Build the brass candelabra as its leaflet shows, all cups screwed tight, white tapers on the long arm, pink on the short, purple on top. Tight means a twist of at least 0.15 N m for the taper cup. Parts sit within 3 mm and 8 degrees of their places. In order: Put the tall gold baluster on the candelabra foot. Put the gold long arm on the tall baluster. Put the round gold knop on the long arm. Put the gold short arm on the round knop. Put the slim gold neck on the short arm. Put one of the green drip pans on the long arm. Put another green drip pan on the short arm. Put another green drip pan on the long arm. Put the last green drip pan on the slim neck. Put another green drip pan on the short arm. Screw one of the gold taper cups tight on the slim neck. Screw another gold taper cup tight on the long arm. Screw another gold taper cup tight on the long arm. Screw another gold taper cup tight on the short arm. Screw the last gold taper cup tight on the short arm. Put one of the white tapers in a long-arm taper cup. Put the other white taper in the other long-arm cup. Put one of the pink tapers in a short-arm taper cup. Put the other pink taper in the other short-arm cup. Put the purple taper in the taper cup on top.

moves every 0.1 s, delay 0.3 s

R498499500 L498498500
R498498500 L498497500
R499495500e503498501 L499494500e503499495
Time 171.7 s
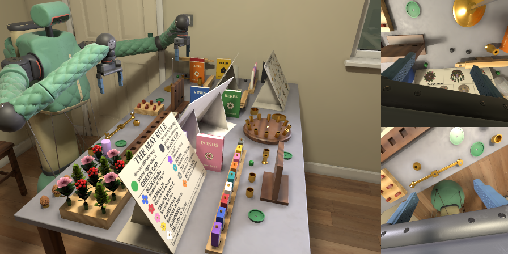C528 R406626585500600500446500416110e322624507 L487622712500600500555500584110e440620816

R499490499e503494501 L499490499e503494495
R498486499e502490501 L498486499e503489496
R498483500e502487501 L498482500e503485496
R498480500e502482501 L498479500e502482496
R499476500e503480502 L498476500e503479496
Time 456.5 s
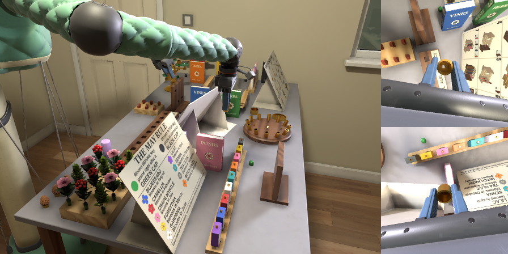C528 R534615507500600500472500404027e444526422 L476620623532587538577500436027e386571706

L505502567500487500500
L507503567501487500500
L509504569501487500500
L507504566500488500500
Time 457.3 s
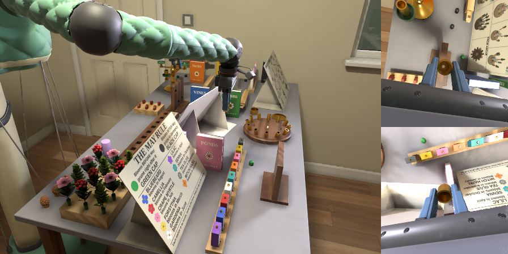C528 R534615507500600500472500404027e444526422 L483624679515587547595500469027e369566724

L508502564501490500500
L508502561501491500500
L507502558500493500500
L506502550500494500500
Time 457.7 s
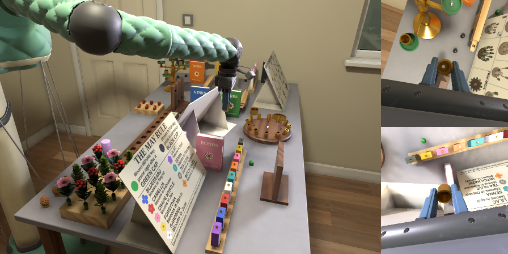C528 R534615507500600500472500404027e444526422 L486626707507587549599500485027e365564728

L504501539500495499500
L502500528501497499500e509496496
L500500521500498499500
L500499510500499500500
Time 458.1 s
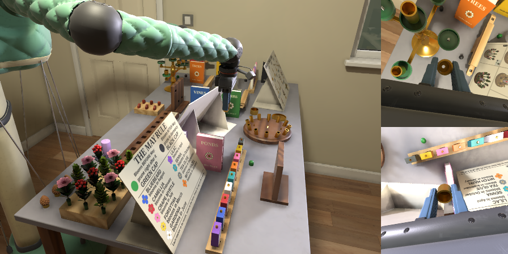C528 R534615507500600500472500404027e444526422 L489627726503587549600501494027e365562730

hold
hold
hold
L500501507
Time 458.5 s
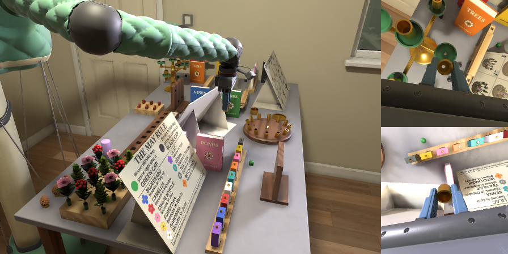C528 R534615507500600500472500404027e444526422 L490628733502587550600500497027e365560730

L500503514
L500504518
L499504517
L499504512
L499504507
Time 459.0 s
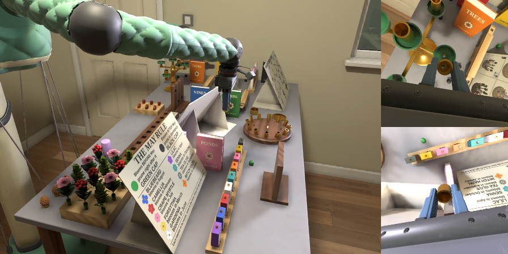C528 R534615507500600500472500404027e444526422 L490629737501587550600500497027e365560730

L499503502
L499502501
hold
hold
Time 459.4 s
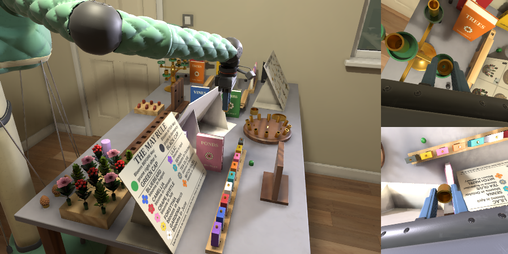C528 R534615507500600500472500404027e444526422 L491631741501587550600500497027e365561730

hold
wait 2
L497498501
hold
hold
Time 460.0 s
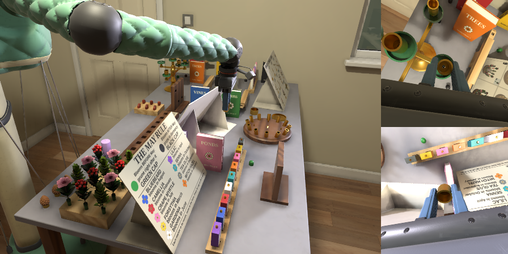C528 R534615507500600500472500404027e444526422 L491632741501587550600500497027e365561730

hold
L498500500
L498501499
L498504499
L498505500
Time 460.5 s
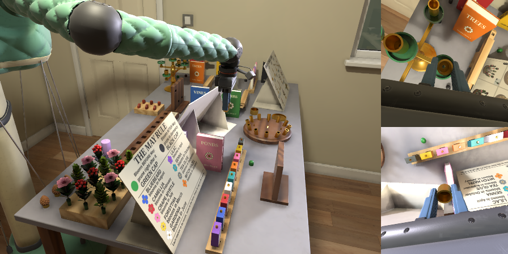C528 R534615507500600500472500404027e444526422 L490632741501587550600500497027e365561730

L498504501
hold
hold
hold
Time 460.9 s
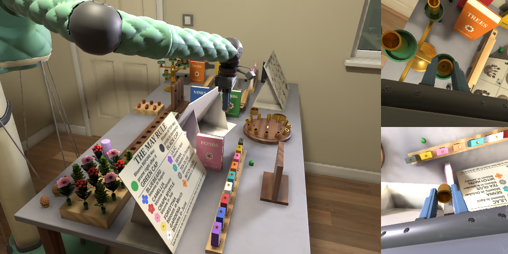C528 R534615507500600500472500404027e444526422 L490634741502587550600500497027e365562729

hold
L499499500500500499514
L499499500500500499512
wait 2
L499498501500500500500
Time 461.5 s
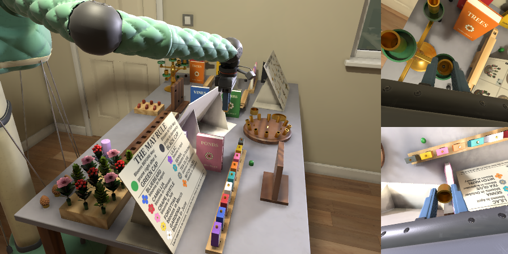C528 R534615507500600500472500404027e444526422 L490635741502587550600500497027e365562729

hold
L498499500498500500500
L498500499490500500500
L498500499482500500500
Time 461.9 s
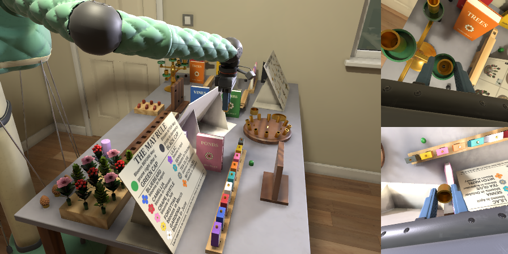C528 R534615507500600500472500404027e444526422 L491634741502587550600500497039e365562729

L499500499477500500500
L498500498476500500500
L499499498475500500500
L499499498477500500500
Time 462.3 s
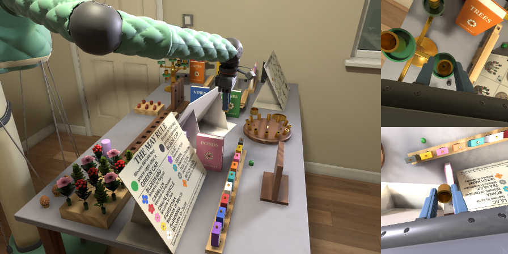C528 R534615507500600500472500404027e444526422 L491635741501592538600500497039e364563730

L499499499485500500500
hold
L498498500499500500500
hold
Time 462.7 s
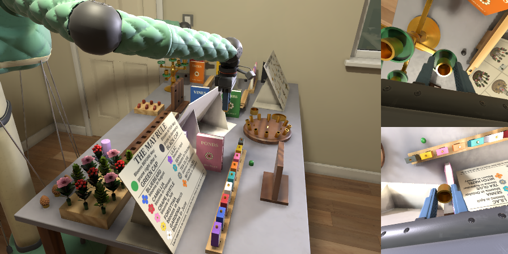C528 R534615507500600500472500404027e444526422 L491635740501600502600499497039e363565729

L498498500500496500497
L498498500500478500500
L498499500500457500507e512504490
L498499500500446500500
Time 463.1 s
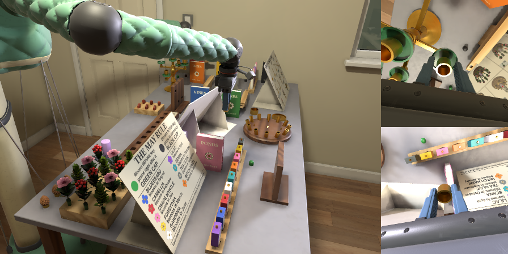C528 R534615507500600500472500404027e444526422 L491635740501600500600499497039e363565729

L498498500500443500500
L498499500500443500500
L498499500500443500500
L499499500500445500500
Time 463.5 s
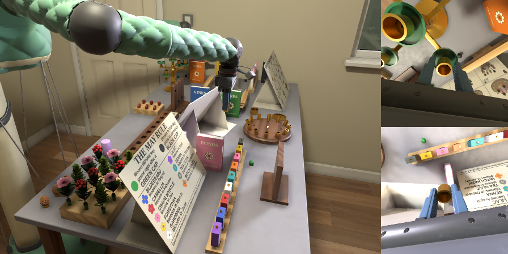C528 R534615507500600500472500404027e444526422 L490635739500600500584500555036e363568727

L499499500500444500500e513507487
L499499500499443500500
L498498501500443500500
L498499500500444500500
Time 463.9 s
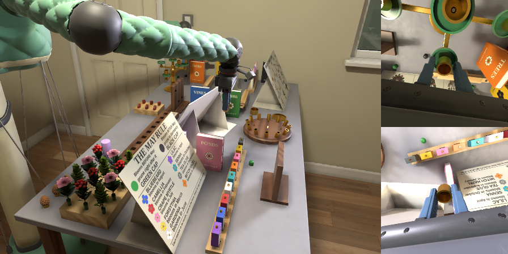C528 R534615507500600500472500404027e444526422 L490635739500600500528500596036e363571725

L498500500500443500500
L498499501500444499500e512508486
L498499501500443500500
L498498500500444500500
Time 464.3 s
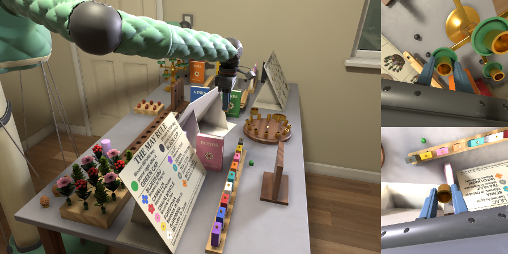C528 R534615507500600500472500404027e444526422 L491635739500600500440500580036e364577721

L499499499500444500500
L498499500500443500500
L498499500500443500500e513508484
L499499500500444500500
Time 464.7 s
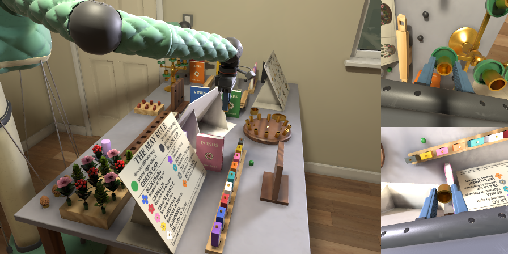C528 R534615507500600500472500404027e444526422 L491635739500600500402500521036e364580718

L499499501500444500500
L498499500500444500500
L498498500501448500500e514506483
L498499499501467500500
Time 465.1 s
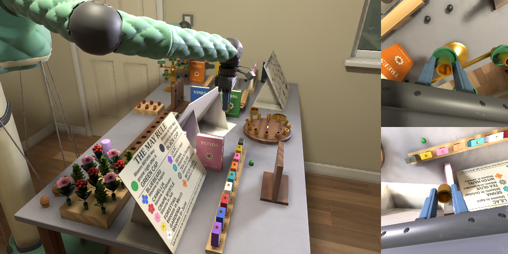C528 R534615507500600500472500404027e444526422 L491635739500600500418500443036e365586713

L499498500501486500500
hold
hold
L498499501500524500482
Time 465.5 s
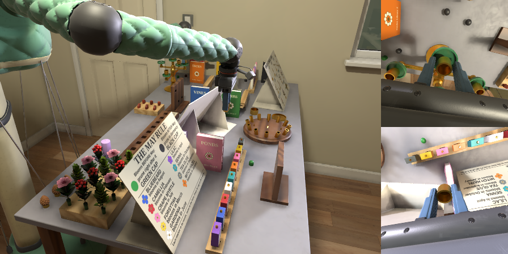C528 R534615507500600500472500404027e444526422 L491635739500600500473500404036e367591708

L498499501500548500500
L498498501500559500500e505481513
L498498500499559500500
L498498501499560500500
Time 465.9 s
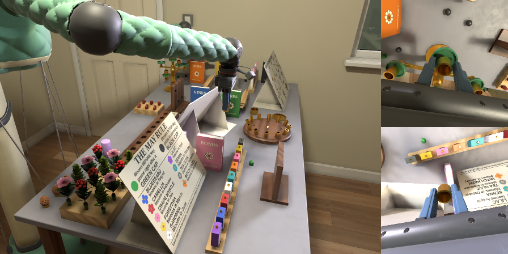C528 R534615507500600500472500404027e444526422 L491635739500600500464500407035e367590708

L498498501500559500500
L498498501500559500500e508482508
L498498501500559500500
L498498501500560500500
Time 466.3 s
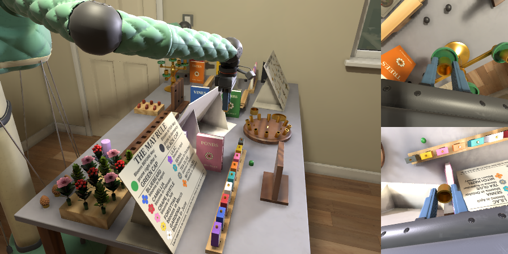C528 R534615507500600500472500404027e444526422 L491635739500600500403500476027e365583716

L499498501500559500500
L499498501500560500500
L499498501500559499500e510484504
L499498501500559499500
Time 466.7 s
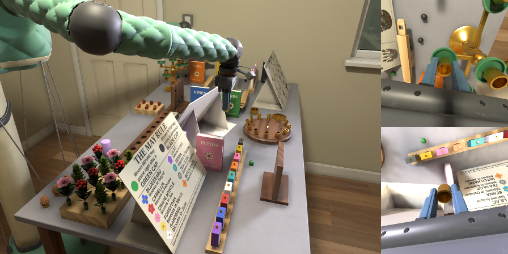C528 R534615507500600500472500404027e444526422 L490635739500600500418500558027e364578721

L499498501500559499500
L499498501500559499500
L499498501501560500500
L499498501501560500500e512486500
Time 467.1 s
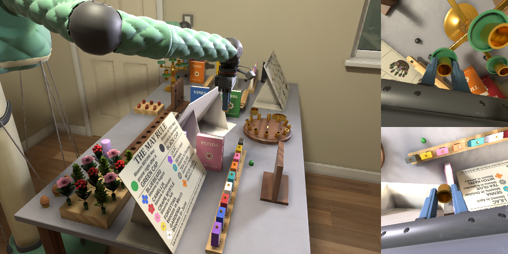C528 R534615507500600500472500404027e444526422 L490635739500600500490500599027e363572724

L499498500500559499500
L499498500500560499500
L499498500500559500500
L499499500500558500500
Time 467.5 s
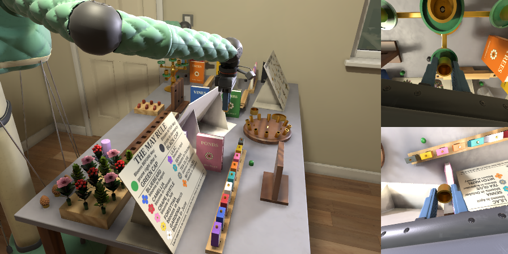C528 R534615507500600500472500404027e444526422 L490635739500600500569500572027e363568727

L499499500500556499500e512490498
L499498500500556499500
L499498500500557499500
L499498500500557499500
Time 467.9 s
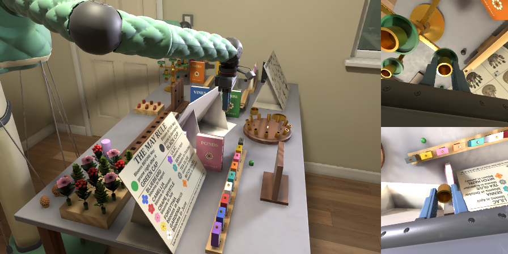C528 R534615507500600500472500404027e444526422 L490635739500600500600500497027e364564729

L499498500500556499500
L499498500500540499500
L499498500500518499500
L499498500500504499500
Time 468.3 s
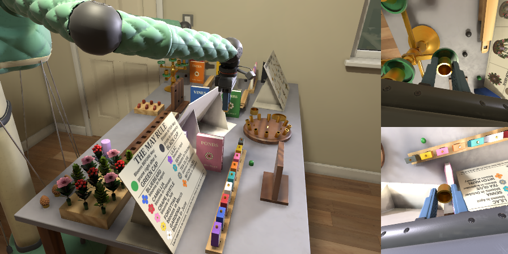C528 R534615507500600500472500404027e444526422 L491635739500600500573500432027e364561730

hold
L499498500500499500515
L499498500500484500508
L499498500500462499500e511504491
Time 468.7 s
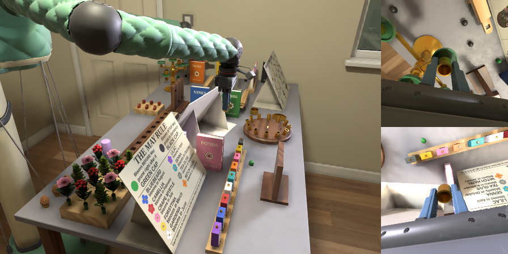C528 R534615507500600500472500404027e444526422 L491635739500600500545500411027e364560731

L497499501500448499500
L497499501500444500500
L498499500499443500500
L499499500500442500500
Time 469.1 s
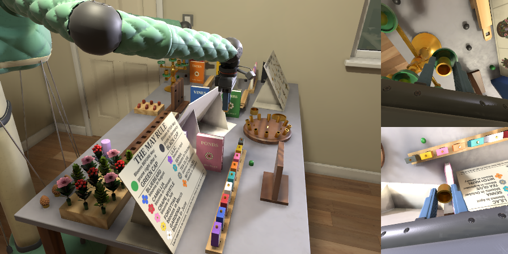C528 R534615507500600500472500404027e444526422 L491635739500600500573500431035e364561731

L499499500500442500500e512506489
L498500500500441500500
L498498501500441500500
L498499500500441500500
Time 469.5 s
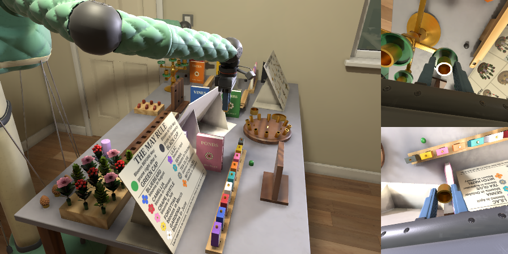C528 R534615507500600500472500404027e444526422 L491635739500600500600500496035e364565729

L498499501500441500500
L498500501500441500500
L499499500500440500500e512509486
L499499499500441500500
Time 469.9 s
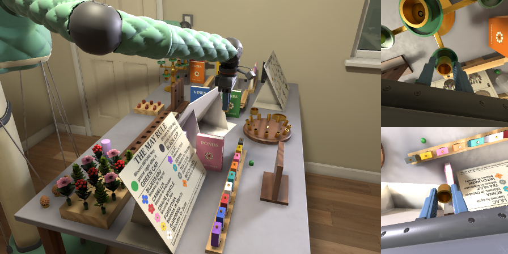C528 R534615507500600500472500404027e444526422 L491635739500600500569500573035e363568727

L498498500500442500500
L498499500500442499500
L498499500500440499500e512509486
L498499500500441500500
